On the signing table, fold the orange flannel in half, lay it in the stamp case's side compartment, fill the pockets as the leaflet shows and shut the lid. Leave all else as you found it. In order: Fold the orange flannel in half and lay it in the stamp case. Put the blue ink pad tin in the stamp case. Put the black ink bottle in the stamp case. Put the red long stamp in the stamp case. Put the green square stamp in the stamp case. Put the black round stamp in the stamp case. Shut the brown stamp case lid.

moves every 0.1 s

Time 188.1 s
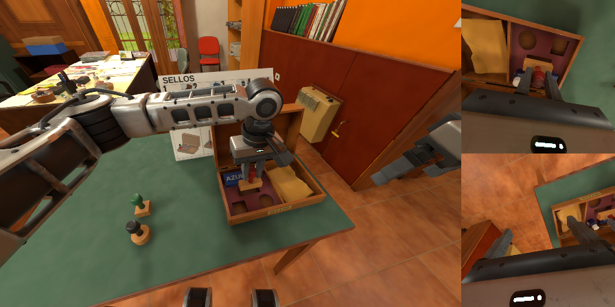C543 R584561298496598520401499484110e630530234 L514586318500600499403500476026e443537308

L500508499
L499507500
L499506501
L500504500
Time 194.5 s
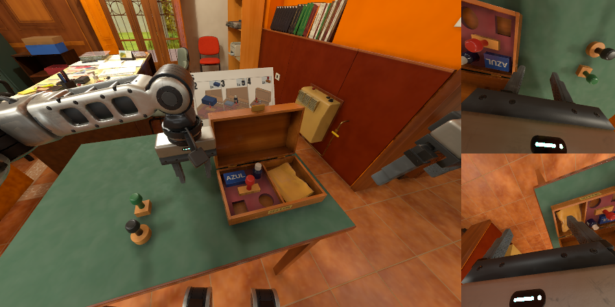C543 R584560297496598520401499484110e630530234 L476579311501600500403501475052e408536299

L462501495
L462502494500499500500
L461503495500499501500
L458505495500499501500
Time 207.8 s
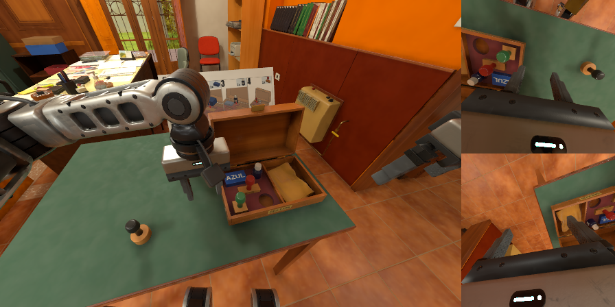C543 R584560298496598520401499484110e630530235 L484578299502600494403501476052e412538301

L466502491497500499500
L464502490
L462503489498500500500
L462504489497500500500
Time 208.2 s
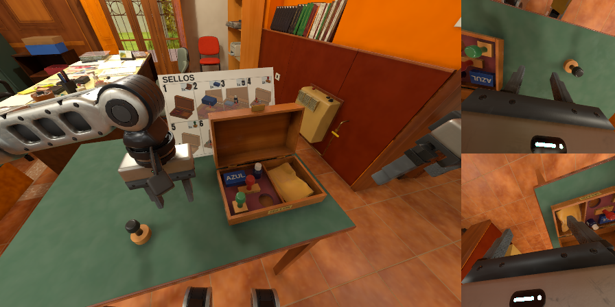C543 R584560298496598520401499484110e630530235 L468579294504599491403501476052e396539290

L462505489497500500500
L459506489497500500500e465496459
L459507489497500500500
L466506491
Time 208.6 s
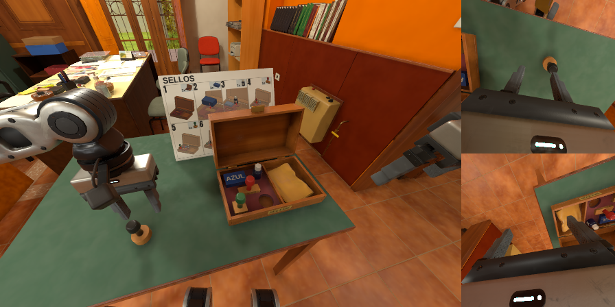C543 R584561298496598520401499484110e630530234 L451582289504599486403501476052e381539273

L476505494499500500500
L487503497
L496501499
hold
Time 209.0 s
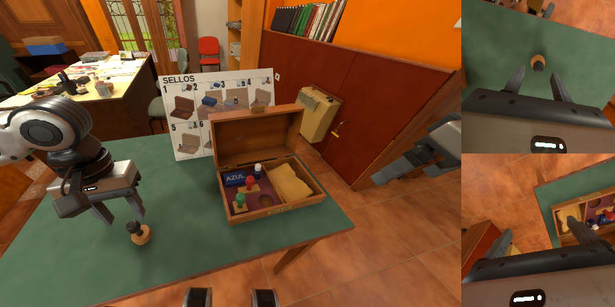C543 R584561297496598520401499484110e630530234 L444584288505599485403501476052e377538265

hold
L500503499
L500507499
L500511498499499500500
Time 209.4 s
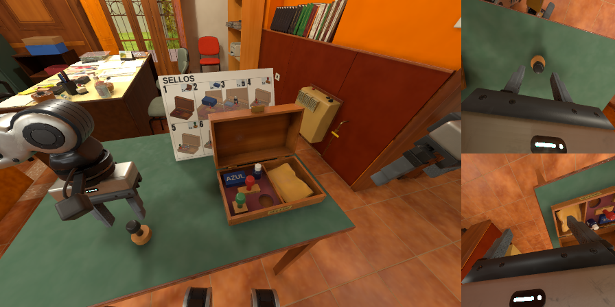C543 R584561298496598520401499484110e630530234 L444585287504599485403501476052e377538265

L500512498
L500513498500500501500
L500513499
L500513499
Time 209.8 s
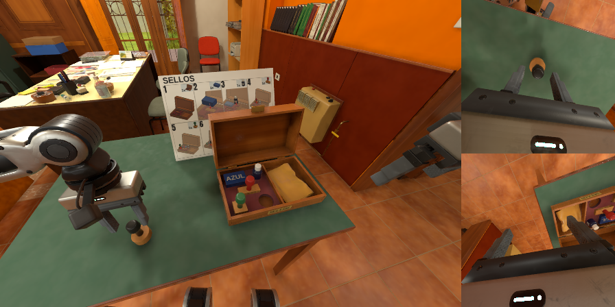C543 R584561298496598520401499484110e630530234 L444591287503599485403500475052e377540264

L500512499
L500512499
L500511499
L500508500
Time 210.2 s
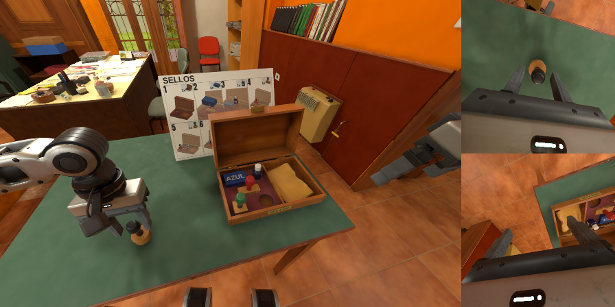C543 R584561298496598520401499484110e630530234 L444596286504599485403500475052e377542264

L500505500
L500503500
hold
hold
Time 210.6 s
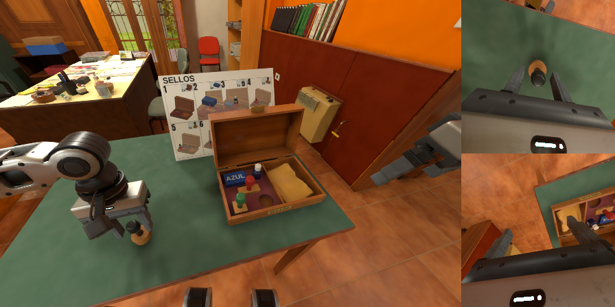C543 R584561298496598520401499484110e630530234 L444597286504599485403500475052e377542264

L500500500500500500495
hold
L500500500500500500495
hold
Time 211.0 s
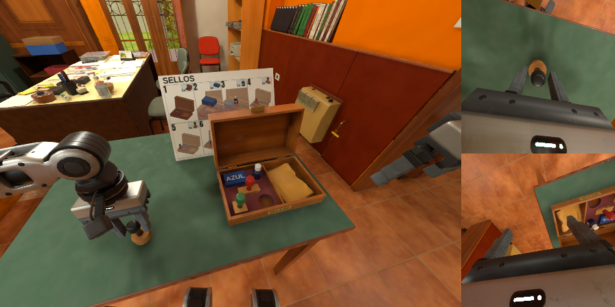C543 R584561298496598520401499484110e630530234 L444597286504599485403500475043e377542263

L500500500500500500495
hold
L500500500500500500495
hold
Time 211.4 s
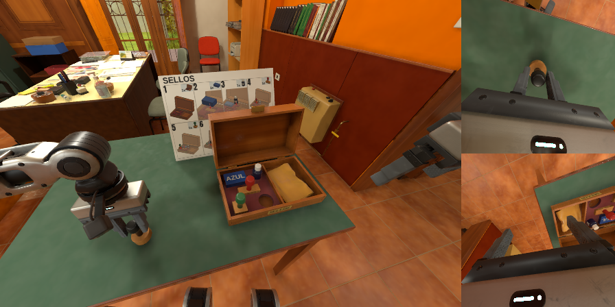C543 R584561298496598520401499484110e630530234 L444597286503599485403500475033e377542263

L500500500500500500495
hold
L500500500500500500495
hold
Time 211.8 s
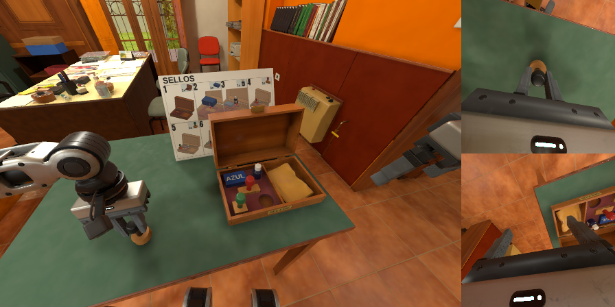C543 R584561298496598520401499484110e630530234 L444597286503599485403500475026e377542263

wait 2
L501496501500500500495
L503493501
L508489502
L512486504
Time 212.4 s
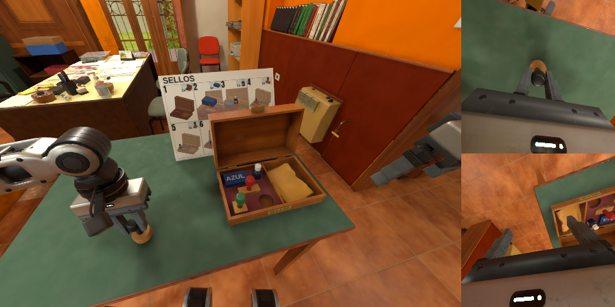C543 R584561298496598520401499484110e630530234 L446595287504599485403500475026e378542266

L516484505
L519482505
L524479507
L529476509e523493534
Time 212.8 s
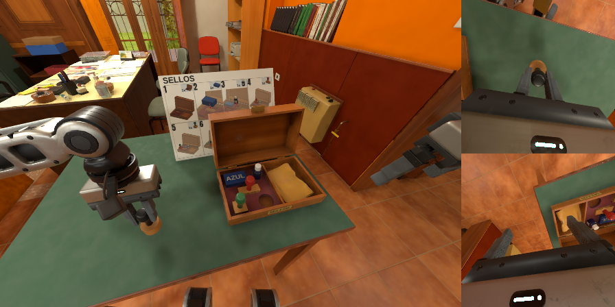C543 R584561298496598520401499484110e630530234 L454587289503599485403500475026e384542276

L534476510
L537477510
L539481510
L540484509
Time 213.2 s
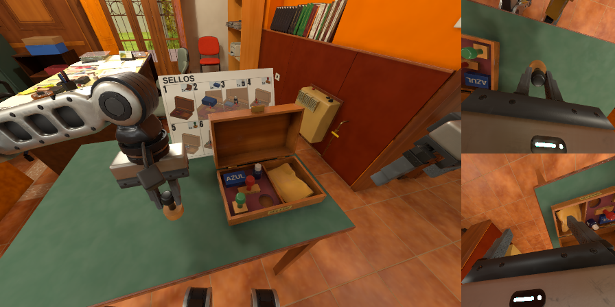C543 R584561298496598520401500484110e630530234 L470577293503599485403499475026e398538292

L539489509
L538493510
L538496512500500499500
L540497514
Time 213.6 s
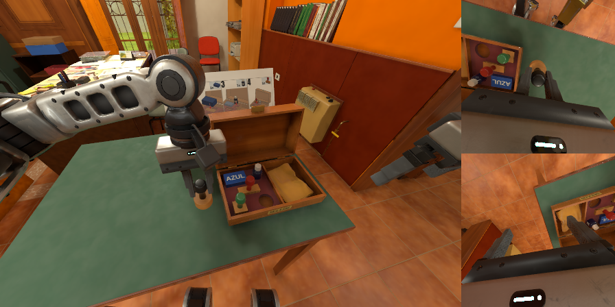C543 R584561298496598520401500484110e630530234 L487573298503599484403499475026e415536302

L541498514
L542499512
L541499511
L539499511
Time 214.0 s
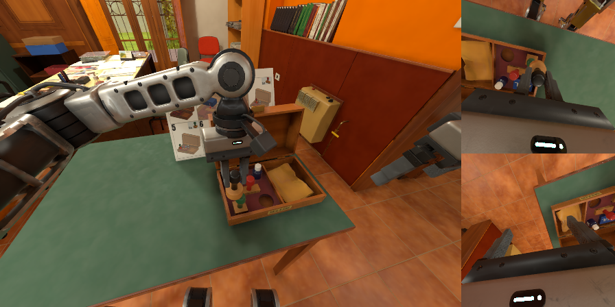C543 R584561298496598520401500484110e630530234 L505573303503599484403499475026e433535307

L536499510
L532500508
L527503507
L523508505e521497500
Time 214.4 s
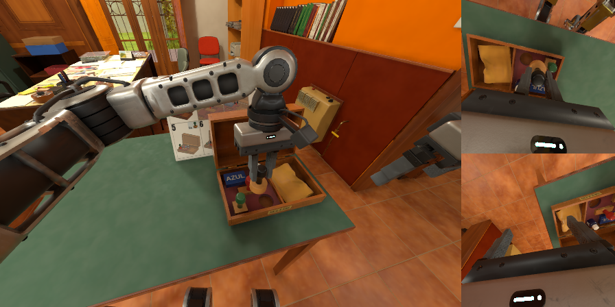C543 R584561298496598520401500484110e630530234 L519573307503599484403499475026e447534308

L520514504e518501499
L516517504
L510517503
L504516502
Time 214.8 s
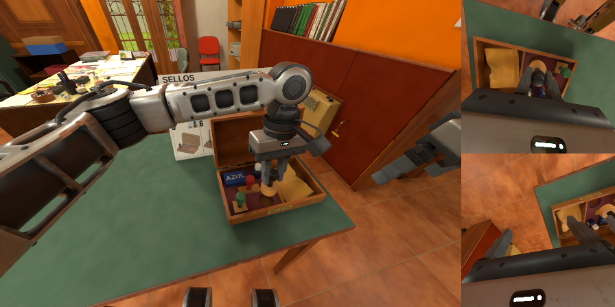C543 R584560298496598520401499484110e630530235 L526579309504599484403500475026e453535308

L502514501
L501513500
L501512500
L501511500
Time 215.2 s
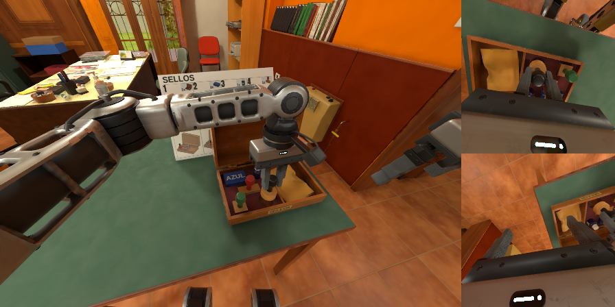C543 R584560298496598520401499484110e630530235 L526585309504599485403500475026e453538308

L500511500
L500510500
L500508500
L500506500
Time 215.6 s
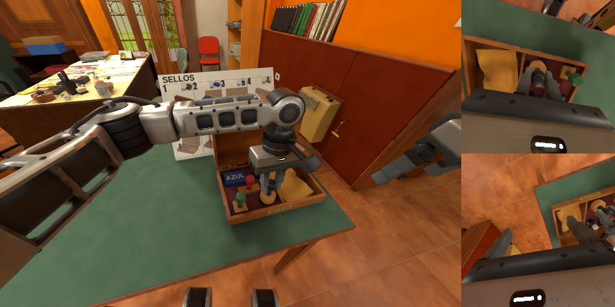C543 R584560298496598520401499484110e630530235 L526589309504599485403500475026e453541307

hold
hold
hold
L500501500
L499502500
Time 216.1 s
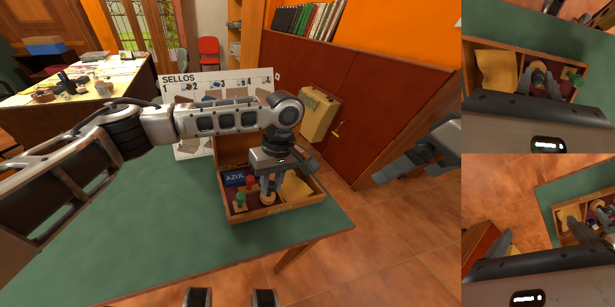C543 R584560298496598520401499484110e630530235 L526590309504599485403500475026e453541307

L499503499
L499503499
hold
hold
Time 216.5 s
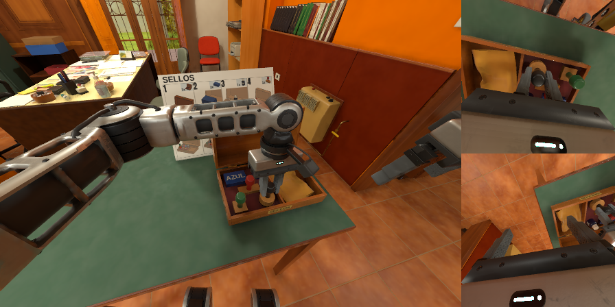C543 R584560298496598520401499484110e630530235 L526591309504599485403500475026e453542307

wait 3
L500501500
L500503500
L500504500
L500503499
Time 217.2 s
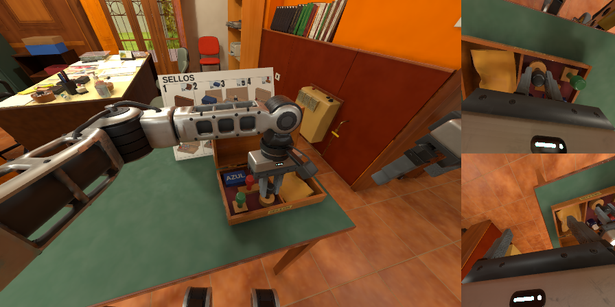C543 R584560298496598520401499484110e630530235 L526592309504599485403500475026e453542307

L500502499
hold
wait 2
L500501500
L500502500
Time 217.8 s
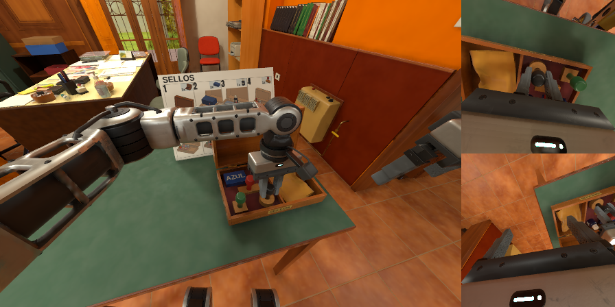C543 R584560298496598520401499484110e630530235 L526593308504599485403500475026e453543307

L500503500
hold
L500502500
L500502500
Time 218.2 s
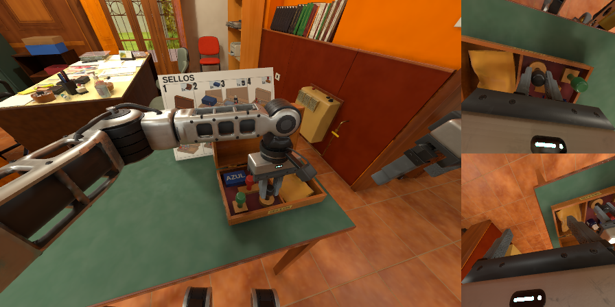C543 R584560298496598520401499484110e630530235 L526594308504599485403500475026e453543307

hold
hold
hold
L500500500500500500522
hold
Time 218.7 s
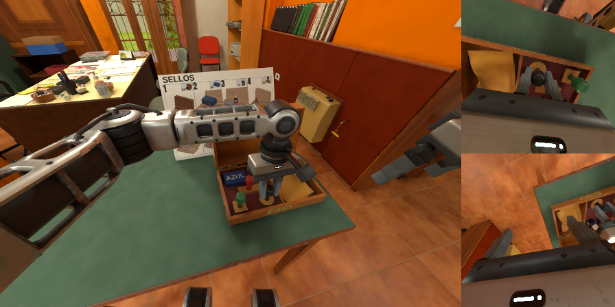C543 R584560298496598520401499484110e630530235 L526594308504599485403500475026e452543307

L501499500
hold
hold
L499500500
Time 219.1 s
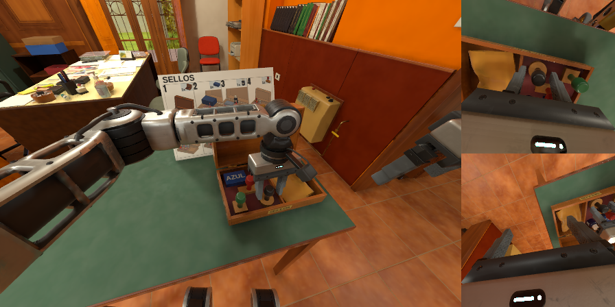C543 R584560298496598520401499484110e630530235 L526594308504599485403500475048e453543307

L499499500
hold
L500496500
L500492499
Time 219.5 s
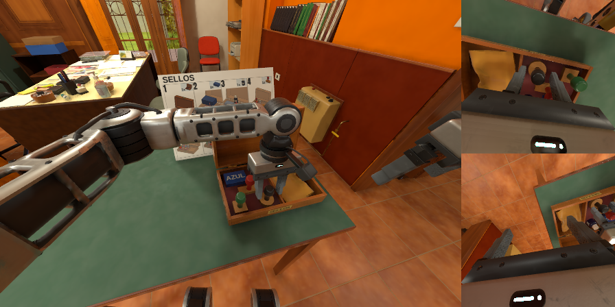C543 R584560298496598520401499484110e630530235 L526593308504599485403500475048e452543307

L500485499
L500479500
L501477500
L501477499
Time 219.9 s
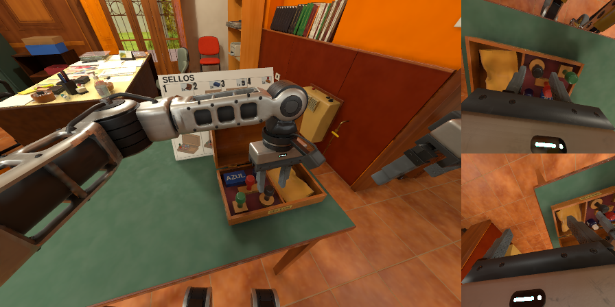C543 R584560298496598520401499484110e630530235 L526584308504599485403500475048e453539308

L500483498
L500492499
hold
L500500500
hold
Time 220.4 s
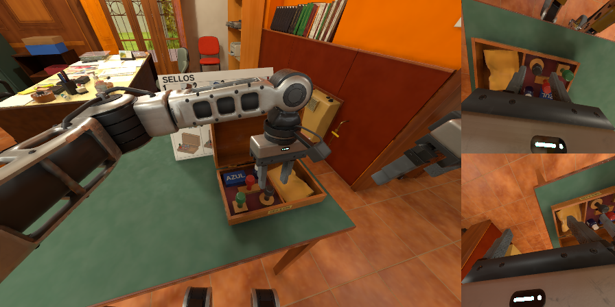C543 R584560298496598520401499484110e630530235 L526581308504599485403500475048e453537308

L500495501501500500504
L500487503502500500500
L500476506503500501500e503481501
L500465510505500502500
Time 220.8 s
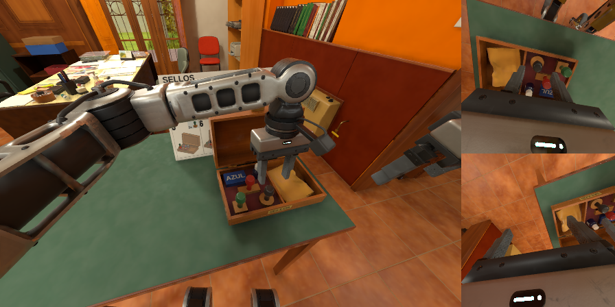C543 R584561298496598520401499484110e630530234 L526575309503599487403500475052e454533308

L499461514506500501503
L498465518506500501500e503469497
L498468522506500501504e505466496
L499470525506500502500e506472494
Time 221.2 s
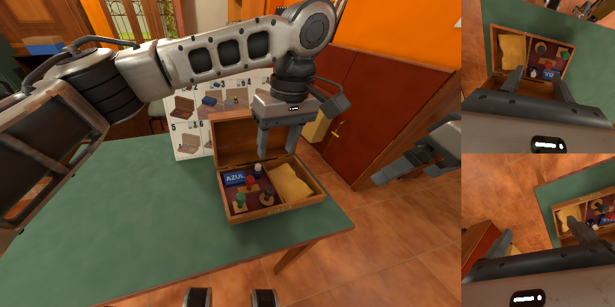C543 R584561298496598520401499484110e630530234 L526560317501600496403500475059e455520306

L498473529506500502503
L497476534506500501500
L497479534505500501500
L497485528504500501500
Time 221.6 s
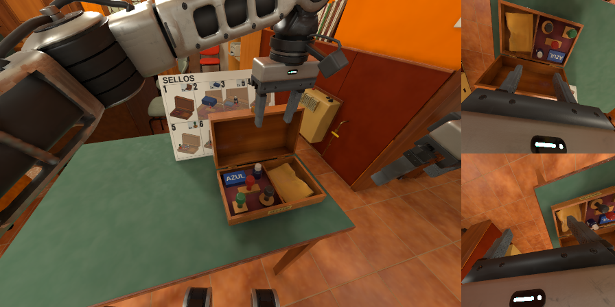C543 R584561298496598520401499484110e630530234 L525549330499600504403500475062e460513304

L498491519
L499496509
L500499502501500500505
hold
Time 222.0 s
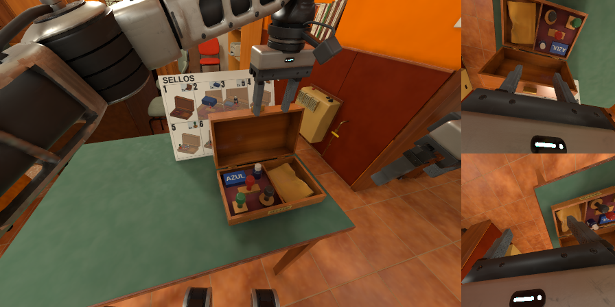C543 R584561298496598520401499484110e630530234 L524546335499600506403500476064e462511303

L500500500500500500500
L500500500500500500497
hold
hold
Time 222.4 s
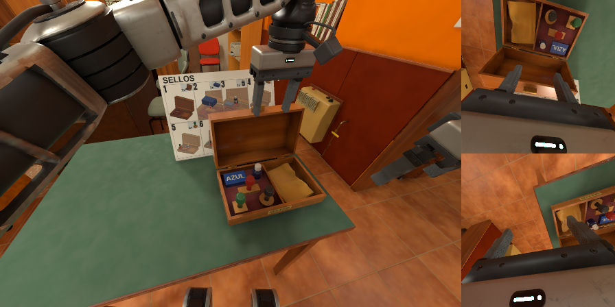C543 R584561298496598520401499484110e630530234 L524546335499600507403500476064e461511303

hold
L499500507
L497501515
L496501522501500501500
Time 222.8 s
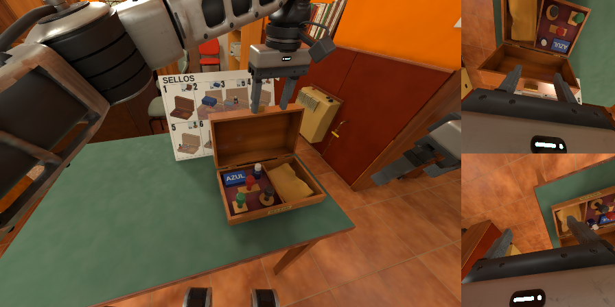C543 R584561298496598520401499484110e630530234 L523547340499600507403500476064e462511303

L496501526502500501500
L496500525502500500500
L496502523
L496505521501500500500
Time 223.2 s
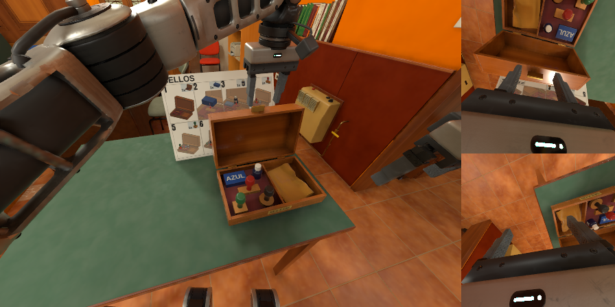C543 R584561298496598520401499484110e630530234 L521547350498600508403500476064e468512301

L497508519
L498509513
L499508508501500500500
L499504504
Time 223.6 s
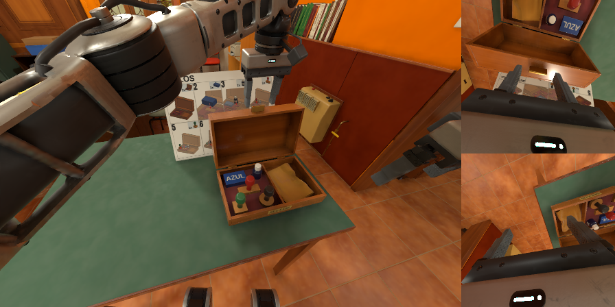C543 R584561298496598520401499484110e630530234 L521551355498600509403500476064e473514300

hold
hold
L500503500
L500506501
L500508501
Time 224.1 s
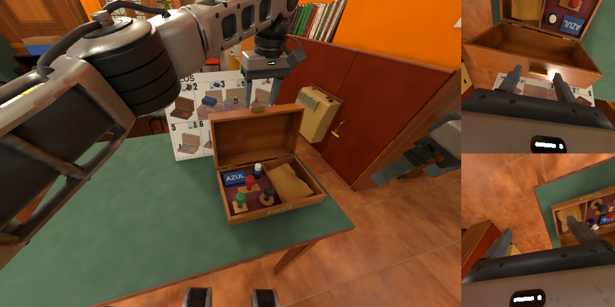C543 R584561298496598520401499484110e630530234 L521552356498600509403500476064e472515301

L500508501
L500506501
L499504500
L499503500
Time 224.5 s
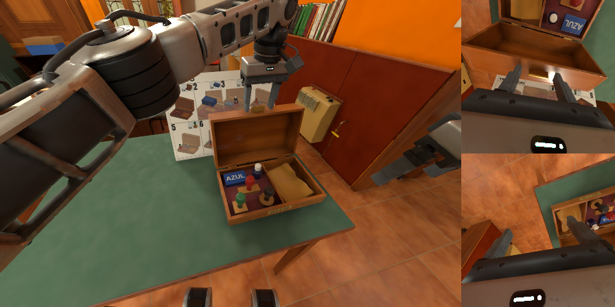C543 R584561298496598520401499484110e630530234 L520555356498600509403501476064e471516302

L500501500
hold
hold
L500500500500500500497
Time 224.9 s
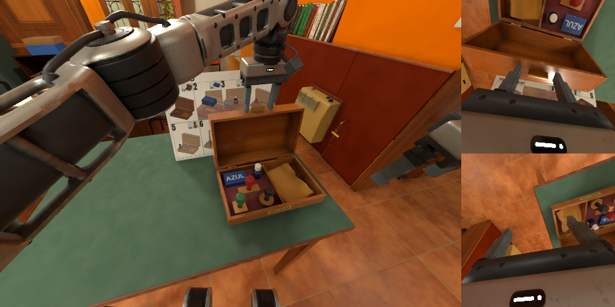C543 R584561298496598520401499484110e630530234 L520555356498600509403501476064e471516302

hold
L500501500500500500497
hold
L500501501500500500497
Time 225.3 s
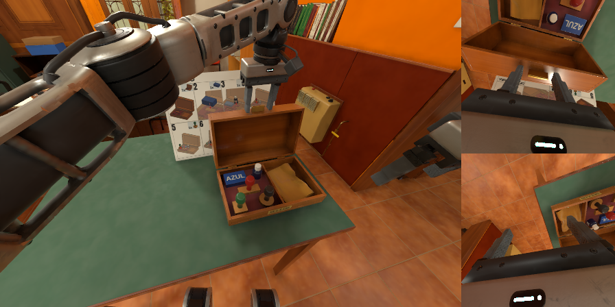C543 R584561298496598520401499484110e630530234 L520555356498600509403501476059e471516302

hold
L500500500500500500497
hold
L500500500500500500497
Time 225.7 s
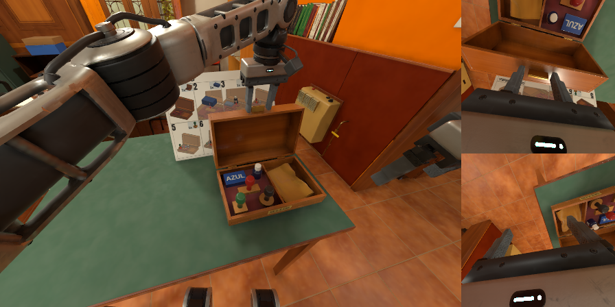C543 R584561298496598520401499484110e630530234 L520555356498600509403501476053e471516302

L500500500
L500500500500500500497
hold
L500500500500500500497
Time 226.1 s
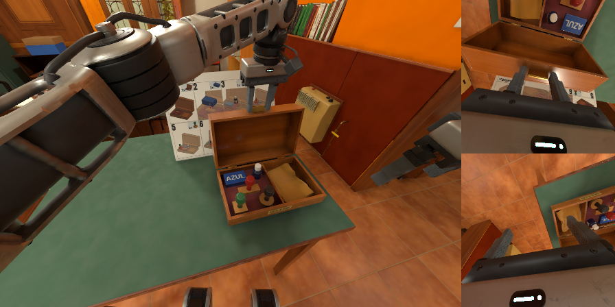C543 R584561298496598520401499484110e630530234 L520555356498600509403501476047e471516302

hold
L500500500500500500497
hold
L500500500500500500497
hold
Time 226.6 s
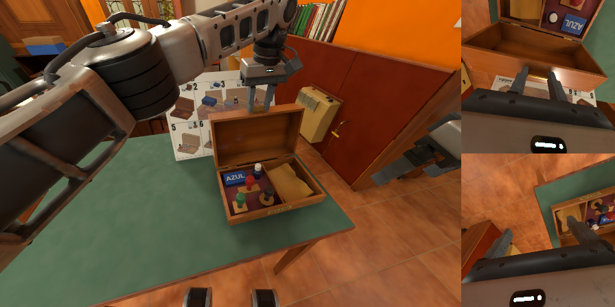C543 R584561298496598520401499484110e630530234 L520555356498600509403500476040e471516302

hold
hold
L501499497501500500500
L501498494502500501500
L502496490502500501500e488495502
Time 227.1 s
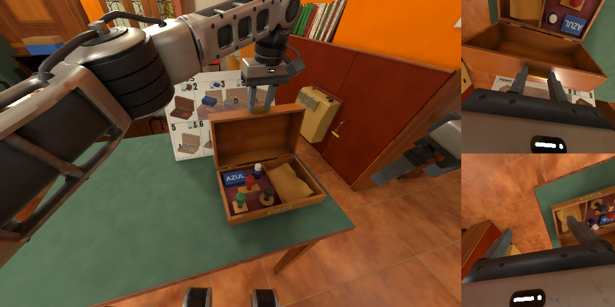C543 R584561297496598520401499484110e630530234 L521555354497599511403500476040e469516302

L503496487503500501500e487493503
L504496484503500501500
L505496481504500501500
L506497478504501501500
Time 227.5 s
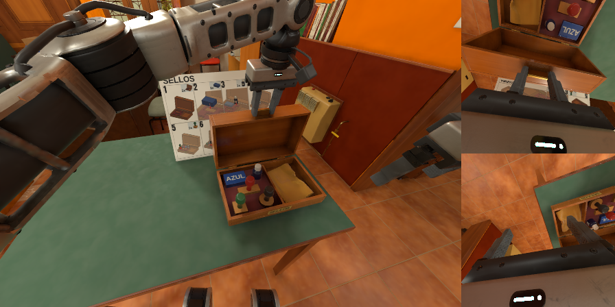C543 R584561297496598520401499484110e630530234 L522554347496598517403500475040e463514303

L506498476505501501500
L506500476505500501500
L506501476505500501500
L506503476504500501500
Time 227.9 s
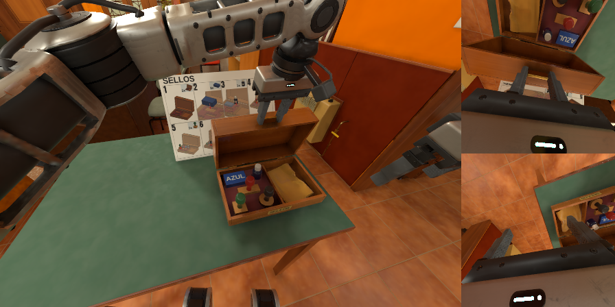C543 R584561297496598520401499484110e630530234 L525554337494596525403500476040e460513304

L506505475505500501500e498496499
L506506475505500501500e499494498
L506507476505500501500e502498499
L505508477505500501500e504500499
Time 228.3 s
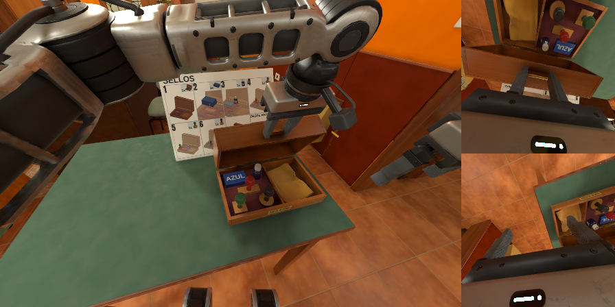C543 R584561298496598520401499484110e630530234 L528557326492594533403500476040e460512303

L506510477505501501500
L506512478505501501500
L506513480505500501500
L505513482504500501500
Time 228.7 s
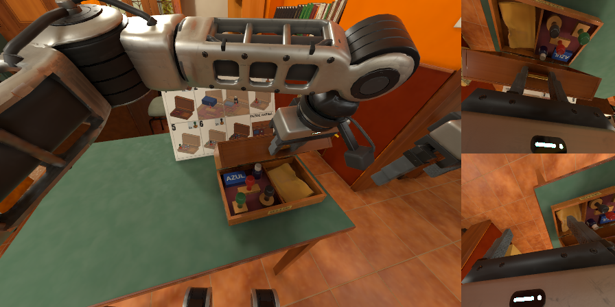C543 R584561298496598520401499484110e630530234 L530562317490591541403500476040e464512303

L504513485504500501500
L503512486503500500500
L502510488503501500500
L502508491503501501500
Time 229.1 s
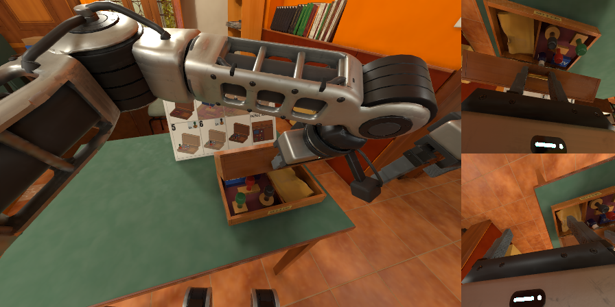C543 R584561297496598520401499484110e630530234 L531567312489588546403501476040e467513302

L502507492502500501500
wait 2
L500499499
hold
L500500499
